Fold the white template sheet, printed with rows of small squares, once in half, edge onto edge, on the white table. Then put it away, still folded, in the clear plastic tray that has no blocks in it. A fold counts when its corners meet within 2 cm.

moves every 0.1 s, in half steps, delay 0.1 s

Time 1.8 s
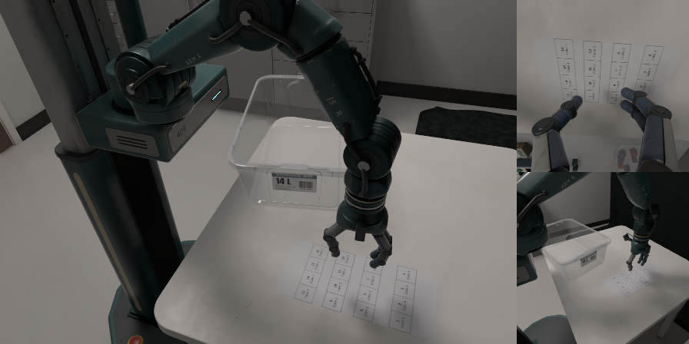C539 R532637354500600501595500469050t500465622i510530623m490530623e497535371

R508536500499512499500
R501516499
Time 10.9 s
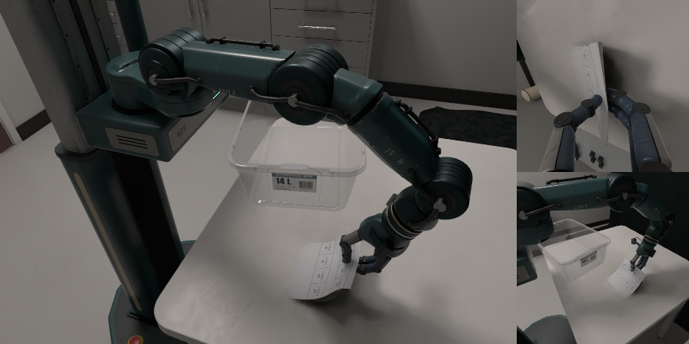C539 R531642354460590516583543466000t500492622i510507623m490507623e511562370

R527544489486500465500
R518534492488500469500
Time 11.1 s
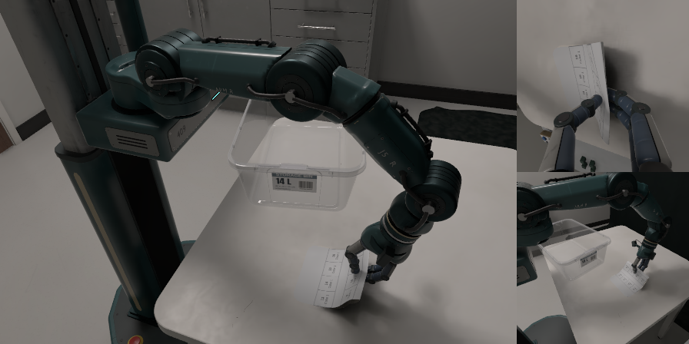C539 R535648352471595512588531464000t500492622i510507623m490507623e510561369

R511524494489500473500
R506514497494500483500
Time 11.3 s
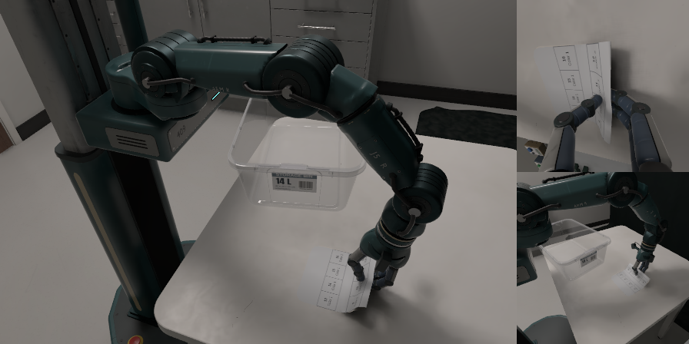C539 R537651352481598508591520463000t500492622i510507623m490507623e509559369

hold
R500500500499500499500
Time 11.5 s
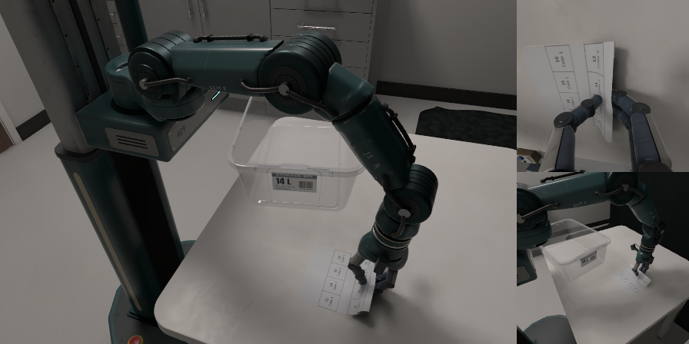C539 R537652351486599506591515463000t500492622i510507623m490507623e508557369

hold
hold
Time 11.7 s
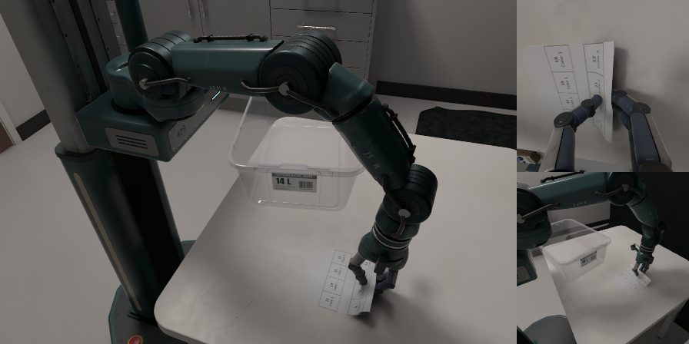C539 R538652351486599505592515462000t500492622i510507623m490507623e508557369

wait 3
R496498502
hold
hold
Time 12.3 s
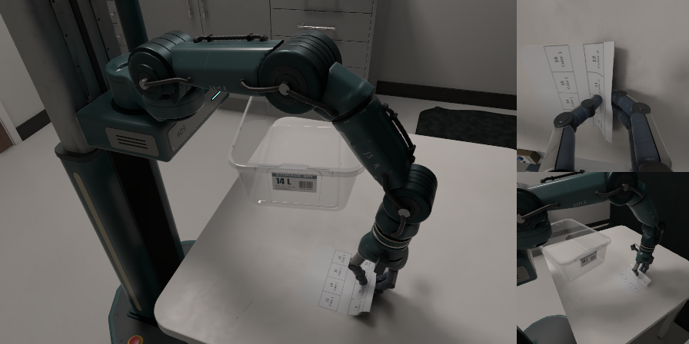C539 R537652351486599505592515462000t500492622i510507623m490507623e508557369

hold
R500498500498500496500
R503496500497500492500t500499500i500501500m500501500e491496497
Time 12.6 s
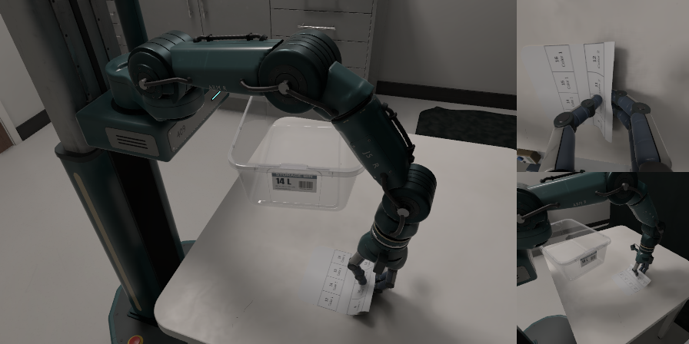C539 R537652351486599505592515462000t500492622i510507623m490507623e508557369

R504494498495500490500t500494500i500506500m500506500
R503496497495500490500t500496500i500504500m500504500
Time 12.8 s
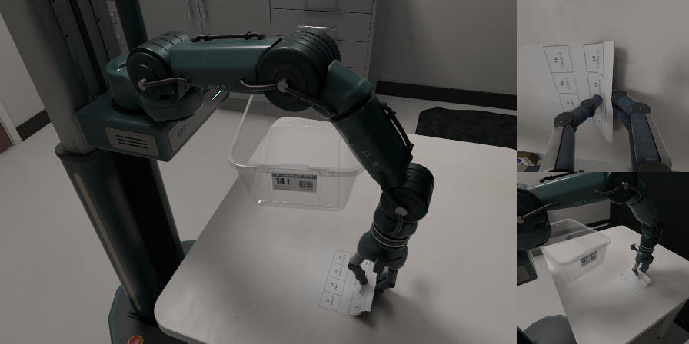C539 R538652351489599504592512462001t500492622i510507623m490507624e507556369

R504496498497500492500t500489500i500510500m500510500
R504496498497500492500t500496500i500504500m500504500
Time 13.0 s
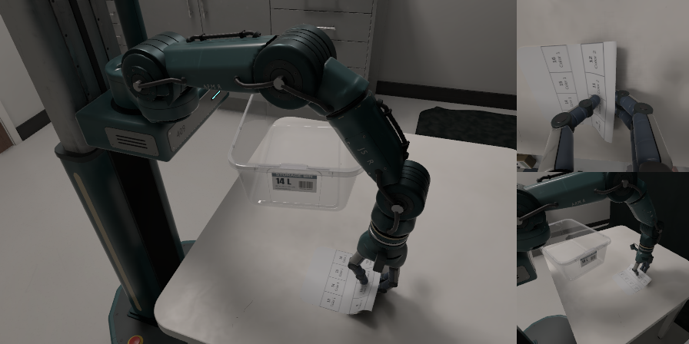C539 R538652351493600503592508462008t500489622i510511623m490510623e506555369

R504496498497500489500t500491500i500509500m500509500
R504494498497500489500t500497500i500504500m500504500
